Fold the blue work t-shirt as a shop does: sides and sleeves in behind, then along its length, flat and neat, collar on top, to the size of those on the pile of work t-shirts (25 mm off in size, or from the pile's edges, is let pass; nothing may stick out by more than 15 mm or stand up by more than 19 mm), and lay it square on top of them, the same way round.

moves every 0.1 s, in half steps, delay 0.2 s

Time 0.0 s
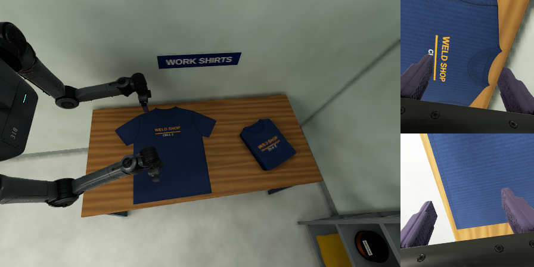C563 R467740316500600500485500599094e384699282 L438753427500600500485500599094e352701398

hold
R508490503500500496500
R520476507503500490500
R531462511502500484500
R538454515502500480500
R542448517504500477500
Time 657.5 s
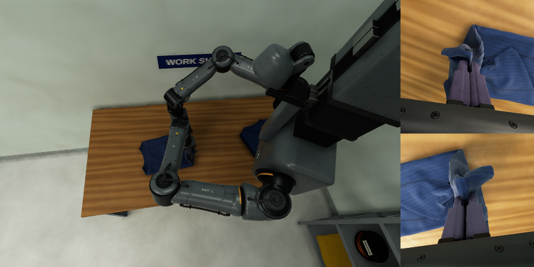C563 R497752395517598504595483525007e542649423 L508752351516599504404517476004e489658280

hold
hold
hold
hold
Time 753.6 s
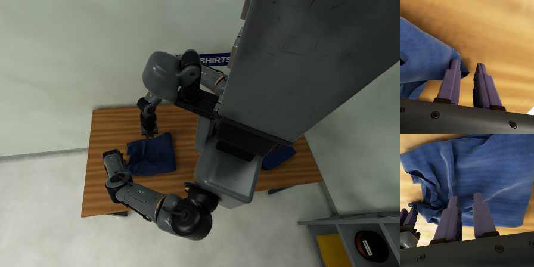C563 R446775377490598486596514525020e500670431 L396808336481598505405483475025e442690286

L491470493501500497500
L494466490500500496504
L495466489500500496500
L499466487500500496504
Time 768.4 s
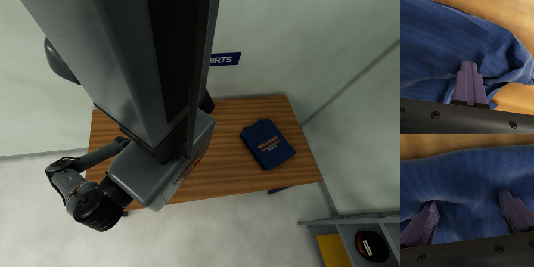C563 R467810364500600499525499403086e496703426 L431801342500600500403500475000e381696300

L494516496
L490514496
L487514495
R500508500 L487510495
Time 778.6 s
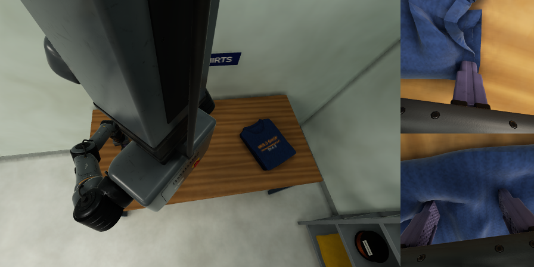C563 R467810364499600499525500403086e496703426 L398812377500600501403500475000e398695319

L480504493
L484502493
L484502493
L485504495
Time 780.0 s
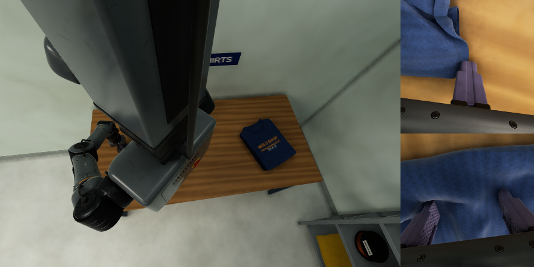C563 R467810364499600499525500403086e496703426 L392811376500600500403500474000e394692319

L502472495
L502474495
L511476489
L520476485
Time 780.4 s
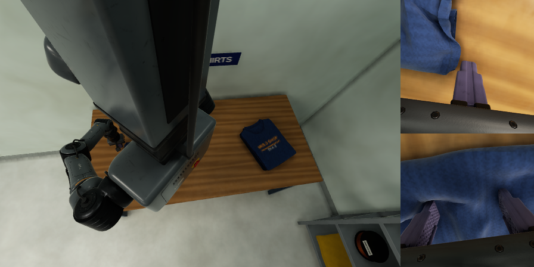C563 R467810364499600499525500403086e496703426 L392804375500600500403500474000e389689316

L528478478
L535480475
L540486475
L537492474e488494492
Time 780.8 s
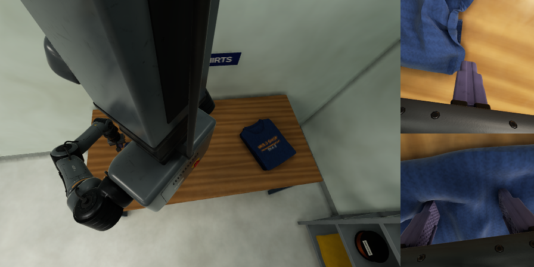C563 R467810364499600499525500403086e496703426 L397799372500600500403500474000e384687312

L536498477e494498496
L532500478
L534502477
L531502481
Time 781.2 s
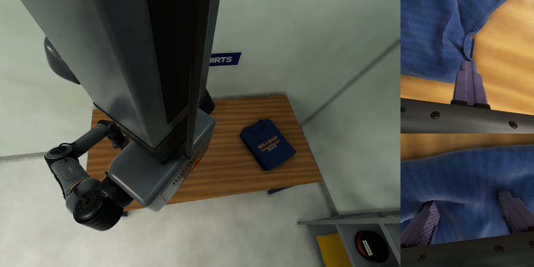C563 R467810364499600499525500403086e496703426 L405797367500600500403500474000e382686310

L530502483
L526504485
L524504486
L521504487
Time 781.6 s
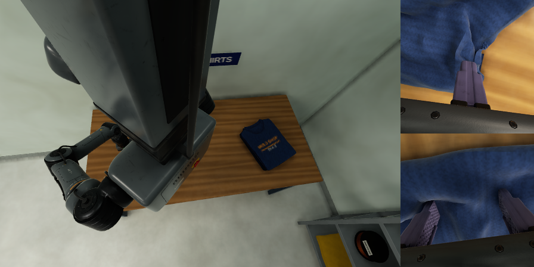C563 R467810364499600499525500403086e496703426 L412798363500600500403500474000e382688309

L511502491
hold
hold
hold
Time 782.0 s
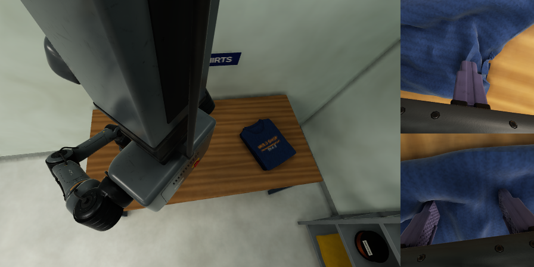C563 R467810364499600499525500403086e496703426 L415798361500600500403500474000e382689308

L499508503
L499514503498502501500
L499518503
L500518504500500500500
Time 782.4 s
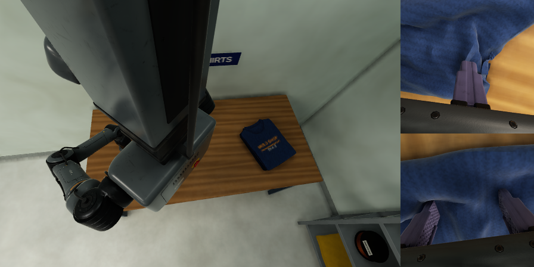C563 R467810364499600499525500403086e496703426 L415800361500600500403500475000e383690309

L499518503
L498518501
L496518502
L496516502
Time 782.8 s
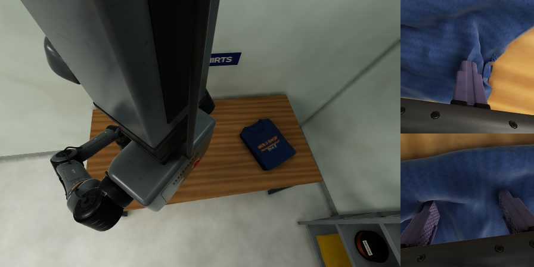C563 R467810364499600499525500403086e496703426 L415804362500600500403500475000e385692309

L493516499
L490514496
L482512494e498498501
L476510495
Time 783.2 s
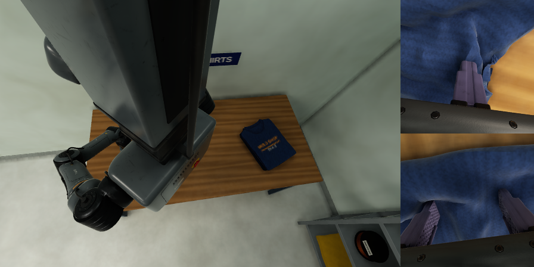C563 R467810364499600499525500403086e496703426 L413807362500600500403500475000e386693309

L474508495
L473510492
L473508492
L475506493
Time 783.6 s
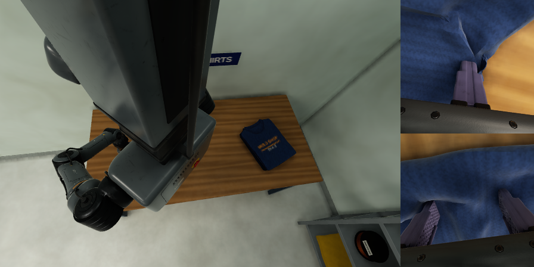C563 R467810364499600499525500403086e496703426 L407809361500600500403500475000e385693308

L474506494
L473504492
L471502492
R502506499 L469502493
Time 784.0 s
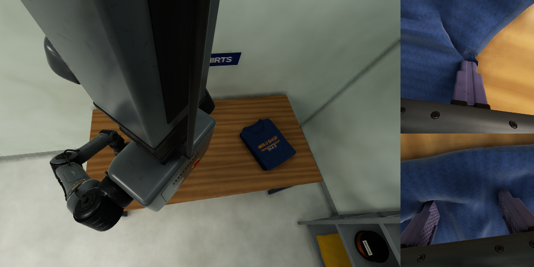C563 R467810364499600499525500403086e496703426 L402810360500600500403500475000e383693306

L471502492
L475500491
L479494491
L485488491
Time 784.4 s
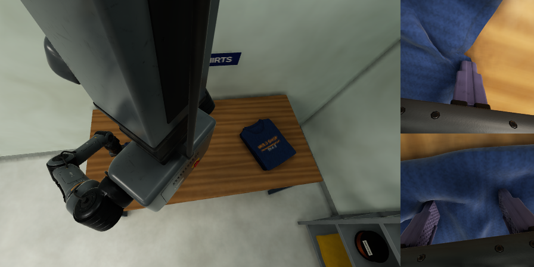C563 R467810364499600499525500403086e496703426 L395811358500600500403500475000e381692304

L489480489
L495474487e479478491
L497474486
L501480487
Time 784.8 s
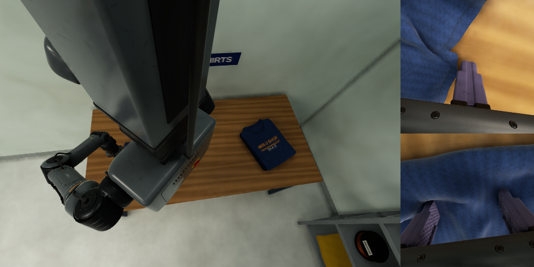C563 R467810364499600499525500403086e496703426 L393806356500600500403500475000e377689302

R502508499 L502482484
L504484483
L504486483
L506486482
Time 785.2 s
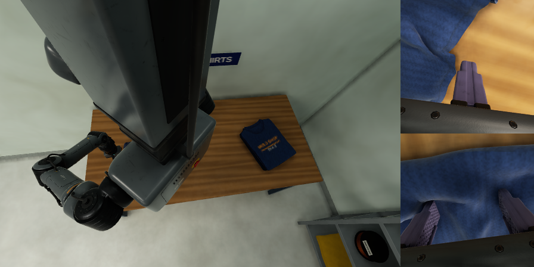C563 R467810364499600499525500403086e496703426 L393802353500600500403500475000e374686299

L508486482
L508488482
L508490482
L508492482
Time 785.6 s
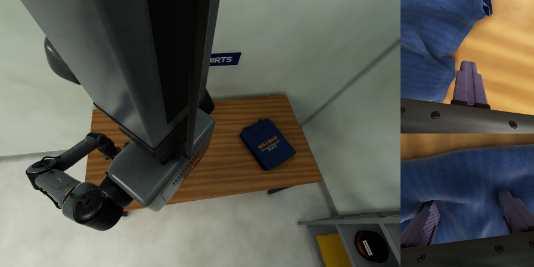C563 R467810364499600499525500403086e496703426 L395799349500600500403500475000e372684295

L510492483
L511492485
L509494485
L509496485
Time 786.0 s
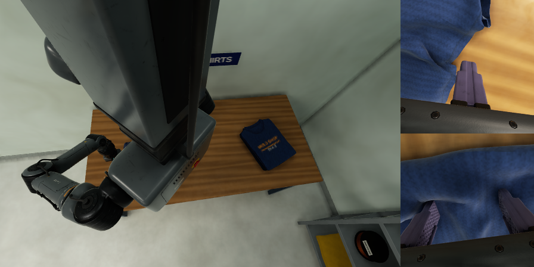C563 R467810364499600499525500403086e496703426 L396797345500600500403500475000e370683292

L507498491
hold
hold
hold
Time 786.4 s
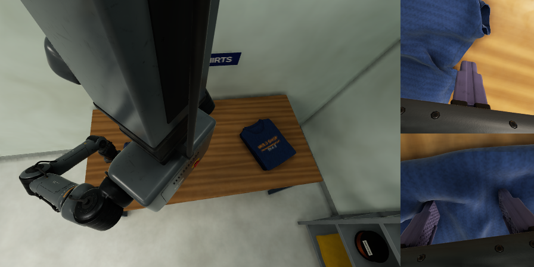C563 R467810364499600499525500403086e496703426 L398796344500600500403500475000e369683291

R502490499 L502502495500500500514
R502472499502500499500 L505502491500500500508
R500462500 L508502488
R500456500 L507502486500500500510
R500460500 L507504486
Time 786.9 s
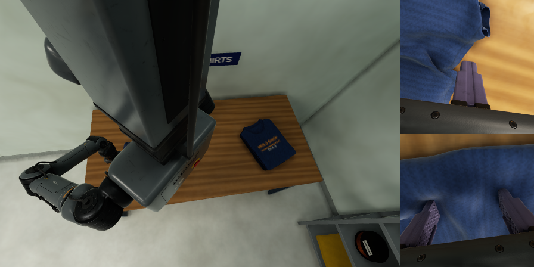C563 R468806364500600500526500403086e496701427 L399797343500600500403500475000e369684290

R500468500501494497500e485486506 L509504485500500500508e499498498
R494474502501486497500 L511504485
R486476508500480500496 L509504485500500500504
R481478512500476500500 L510506483
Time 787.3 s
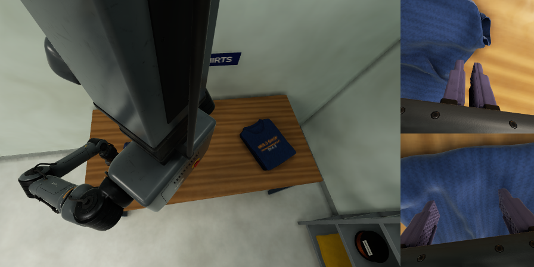C563 R467798364500600500529500404086e494698429 L401797339500600500403500475014e369683289

R475480517500476500493 L512504482500500500505
R464482517500474500500 L509504481
R461484520500474500495 L510506483500500500504
R457486522500474500500 L510506483
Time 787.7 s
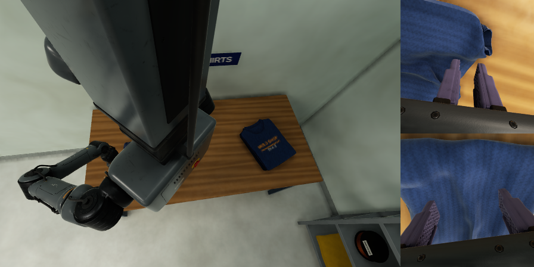C563 R462793367500600500545500411079e491694430 L403798336500600500403500475023e368685286

R456488520500472500496 L511504485500500500504
R457492516500470500500e467478498 L510504483
R458496513500470500497 L508504484500500500504
R461500510500470500500 L507502486
